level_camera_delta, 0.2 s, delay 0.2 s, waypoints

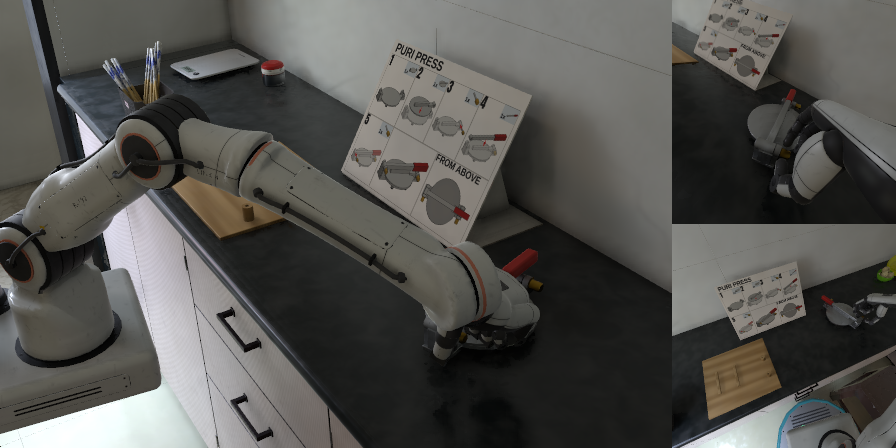R 131 758 985, -19 94 29, 68 -9 72, 13, tips 24 42 154, 25 92 157, 9 61 105, -14 57 94, -30 56 85. Base. Camera 798, -3 49 87, 100 6 0

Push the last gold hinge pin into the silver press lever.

R500485500500500500503t500498500i500501500m500500500r500500500l500500499 B501500500
